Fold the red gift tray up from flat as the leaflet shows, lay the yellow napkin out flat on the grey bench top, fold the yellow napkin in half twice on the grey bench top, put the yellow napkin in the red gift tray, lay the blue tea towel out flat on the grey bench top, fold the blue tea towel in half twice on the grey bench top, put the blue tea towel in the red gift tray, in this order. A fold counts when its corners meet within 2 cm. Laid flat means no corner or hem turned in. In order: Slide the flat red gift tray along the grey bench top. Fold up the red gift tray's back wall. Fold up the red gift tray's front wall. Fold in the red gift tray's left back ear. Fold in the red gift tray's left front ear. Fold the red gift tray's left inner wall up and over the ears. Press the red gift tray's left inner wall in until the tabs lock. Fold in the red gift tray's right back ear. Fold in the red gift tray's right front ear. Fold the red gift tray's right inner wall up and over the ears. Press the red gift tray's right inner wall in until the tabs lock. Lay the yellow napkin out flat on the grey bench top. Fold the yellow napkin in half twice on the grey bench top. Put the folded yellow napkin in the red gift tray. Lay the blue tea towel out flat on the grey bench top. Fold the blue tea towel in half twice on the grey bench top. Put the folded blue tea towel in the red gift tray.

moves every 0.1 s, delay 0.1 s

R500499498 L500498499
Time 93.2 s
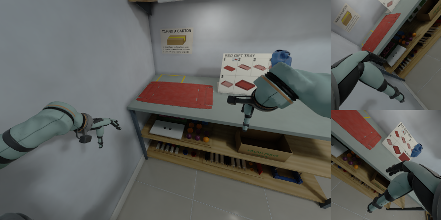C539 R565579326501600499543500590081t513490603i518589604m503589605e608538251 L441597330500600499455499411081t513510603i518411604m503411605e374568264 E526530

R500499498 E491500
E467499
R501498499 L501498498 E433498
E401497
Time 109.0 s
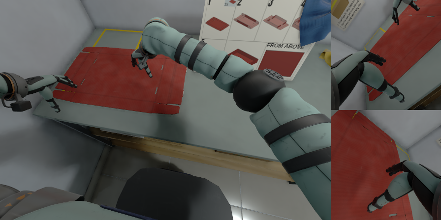C563 R473600347500600501425499566081t513490603i518589604m503590605e548558285 L416584306500600499478499402081t513510603i518411604m503411605e367549223 E512548

R496518504
R499509502
hold
R501498498501500500500
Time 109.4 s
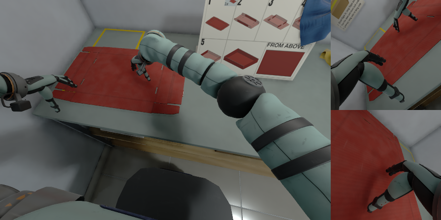C563 R470608350499600502425498566081t513490603i518589604m503590605e540559283 L416584306500600499478499402081t513510603i518411604m503411605e367548223 E512548

hold
hold
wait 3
R501497499
hold
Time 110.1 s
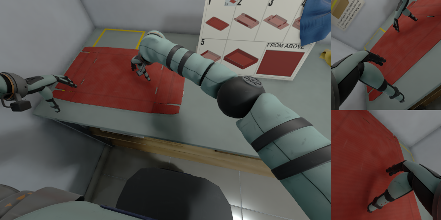C563 R470608350499600502425498566081t513490603i518589604m503590605e541560283 L416584306500600499478499402081t513510603i518411604m503411605e367548223 E512548

R501498498
hold
hold
R501499498e499497500
R501502498
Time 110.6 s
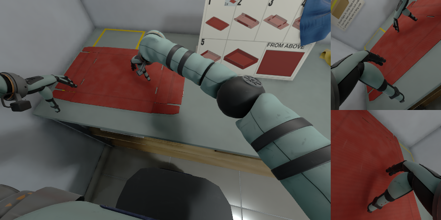C563 R470608350499600502425498566081t513490603i518589604m503590605e541559284 L416584306500600499478499402081t513510603i518411604m503411605e367548223 E512548

R501503498
R501503498e498498500
R502503497
R502502497
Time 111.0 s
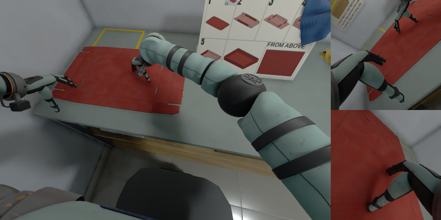C563 R470610350500600503425498566081t513490603i518589604m503590605e541558284 L416584306500600499478499402081t513510603i518411604m503411605e367548223 E512548

R501503497e496499498
R500504498
R500504498
R501498498500500500500
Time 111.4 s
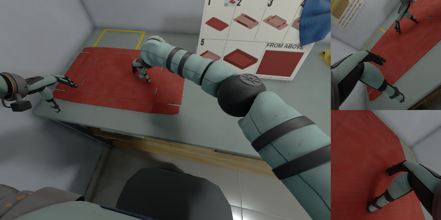C563 R470612350499600503425497566081t512489603i518589604m503589605e540558284 L416584306500600499478499402081t513510603i518411604m503411605e367549224 E512548

hold
hold
L501497498
hold
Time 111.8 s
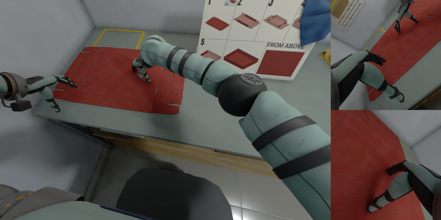C563 R470611350499600503425497566081t512489603i518589604m503590605e541558284 L416584306500600499478499402081t513510603i518411604m503411605e367548223 E512548

hold
Rt501501500
R501500498
R501501498
R501502498
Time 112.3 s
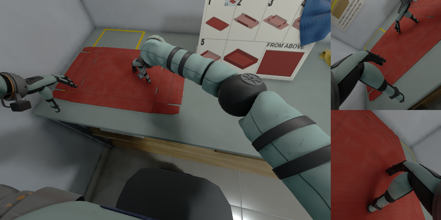C563 R470611350499600503425497566081t513489603i518589604m503590605e541558284 L416584306500600499478499402081t513510603i518411604m503411605e367548223 E512548

Rt501501501
hold
R501502498
R500502494t501502501
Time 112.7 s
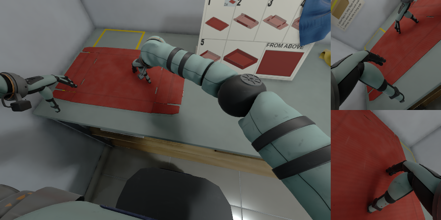C563 R470612350499600503425497566081t513489603i518589604m503590605e541558284 L416584306500600499478499402081t513510603i518411604m503411605e367549224 E512548

R500502489
R499502483m501498501
R498502479499500500500t504501500
R498502476t505500500m501497501
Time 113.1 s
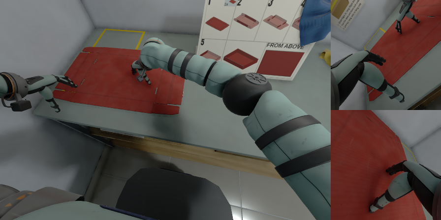C563 R469612346499600503425497566081t510491603i518589604m503592605e545559285 L416584306500600499478499402081t513510603i518411604m503411605e367549223 E512548

R497502475m501496501
R498502476t505499500
R498502476499501500500m502495501
R498502475t504500500
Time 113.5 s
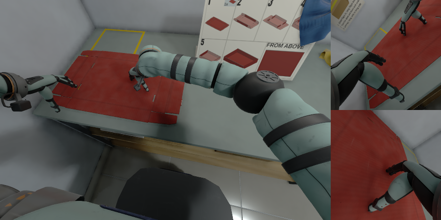C563 R468612336499600503425498567081t512490603i518589604m503592605e552559286 L416584306500600499478499402081t513510603i518411604m503411605e367549223 E512548

R498502475
R497503476t503500499m502495501
R497503476m501495502
R498502475t503501500m501494502
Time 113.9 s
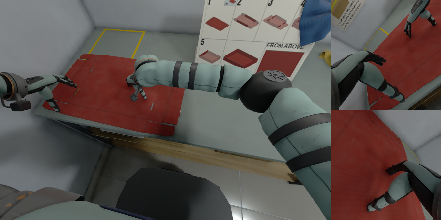C563 R466612326499600503426497567081t514489603i518589604m503591605e554559286 L416584306500600499478499402081t513510603i518411604m503411605e367549224 E512548

R498503476499500499500t504502500
R498503480t502503501
R499503484
R500503490t501504501m502493502
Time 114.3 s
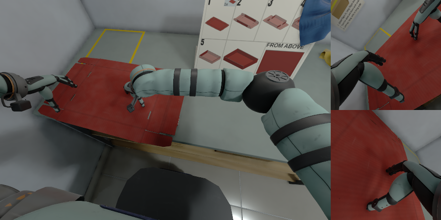C563 R465612318500600503426497567081t515490602i518589604m503592605e556559286 L416584306500600499478499402081t513510603i518411604m503411605e367549224 E512548

R500503495t502503500m502492501
Rt504502500
Rt504502500m502491501
R500503498499500500500t503503501
Rt502503501
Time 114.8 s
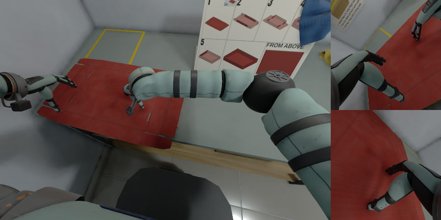C563 R465611317500600503426498568081t515491603i518589604m504591605e556559286 L416584306500600499478499402081t513510603i518411604m503411605e367549224 E512548

R500502497m502491502
Rt501503501
Rt501503500
hold
Rt500503500
hold
Rm501492501
hold
R503502497
R509502496
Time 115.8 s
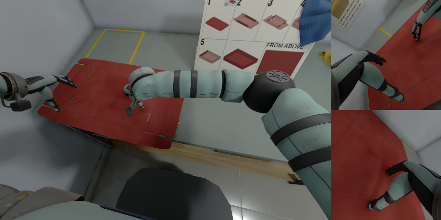C563 R465611317500600503426498568081t515493603i518589604m504589605e556559286 L416584306500600499478499402081t513510603i518411604m503411605e367549224 E512548

R516503496t499501500
R523503495m499494502
R527503494499499500500
R528503493m498496501
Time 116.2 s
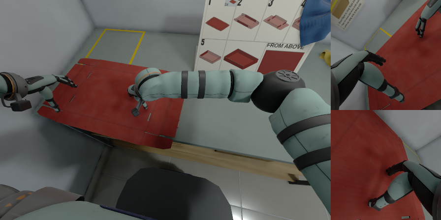C563 R472611315499600503426498567080t515496603i518589604m505588606e565560286 L416584306500600499478499402081t513510603i518411604m503411605e367549224 E512548

R529503494t498499500m498495501
R528503494t498498500m498495501
R528503494t498499500m498496501
R528503494499499499500
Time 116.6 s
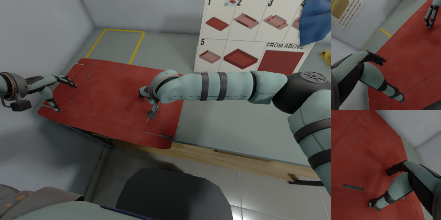C563 R484611312499600502426497567081t515495603i518589604m504588606e577560284 L416584306500600499478499402081t513510603i518411604m503411605e367549224 E512548

R528503493
R528503493m499496500
R528503494t498499500
R528503494
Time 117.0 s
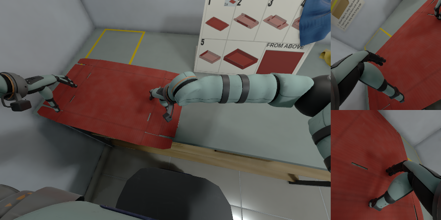C563 R495611310499600502425498566080t514496603i518589604m503588606e588559281 L416584306500600499478499402081t513510603i518411604m503411605e367549224 E512548

R528503493499499499500
R528503493t497499500m500498501
R528503494
R528503494499500500500t499497501
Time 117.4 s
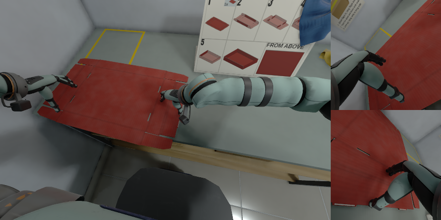C563 R506611307499600502424498565081t513495603i518589604m503591605e598558276 L416584306500600499478499402081t513510603i518411604m503411605e367549224 E512548

R528502494t500496500
R528502493499499499500t501496500m499493501
R527503493t501497499m499492501
R527503493
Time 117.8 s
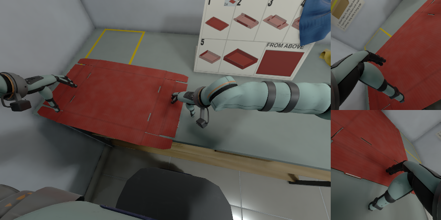C563 R517612305499600503423497564081t512491604i518589604m504592605e608557269 L416584306500600499478499402081t513510603i518411604m503411605e367549224 E512548

R528503493m499491502
R528503494498500499500t500499500m499490502
R528503494m499489502
R528502493m500496501
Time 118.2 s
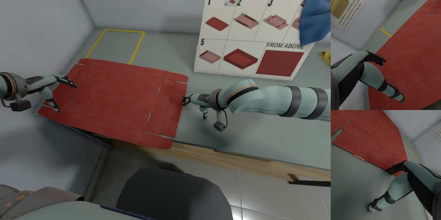C563 R529612303498600502423497564081t513490603i518589604m503589605e617554261 L416584306500600499478499402081t513510603i518411604m503411605e367549224 E512548

R524502494
R519503495
R513503497499499499500
R507502498
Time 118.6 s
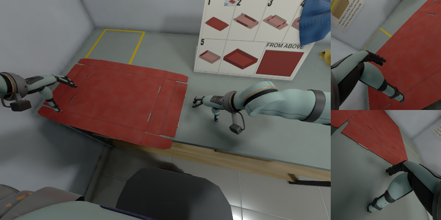C563 R537612301498600502423497564081t513489603i518589604m504591605e622552255 L416584306500600499478499402081t513510603i518411604m503411605e367549224 E512548

hold
Rm499493502
hold
R501498499
R498491500
